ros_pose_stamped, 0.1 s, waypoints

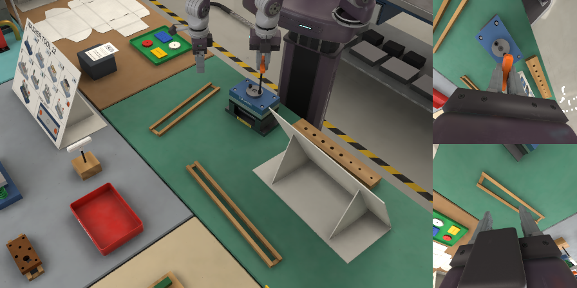R 396 -204 1032, 0 0 -100, 76 65 0, 60. L 357 26 1103, 0 0 -100, -54 84 0, 15. Base. Camera 1385 559 1974, -55 -39 -74, -57 82 0
right_pose: {position: {x: 0.3958, y: -0.2044, z: 1.0316}, orientation: {x: -0.416, y: -0.909, z: -0.003, w: 0.000}}
right_gripper: {position: 0.0604}
left_pose: {position: {x: 0.3573, y: 0.0265, z: 1.1031}, orientation: {x: -0.283, y: 0.959, z: -0.001, w: 0.000}}
left_gripper: {position: 0.0152}
base: {forward: 0.0000, left: 0.0000, turn_left: 0.000}

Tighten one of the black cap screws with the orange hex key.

right_pose: {position: {x: 0.3962, y: -0.2046, z: 1.0315}, orientation: {x: -0.416, y: -0.909, z: 0.000, w: 0.002}}
left_pose: {position: {x: 0.3579, y: 0.0263, z: 1.1012}, orientation: {x: -0.056, y: 0.998, z: 0.000, w: 0.000}}
left_gripper: {position: 0.0002}
base: {forward: 0.0000, left: 0.0001, turn_left: 0.000}
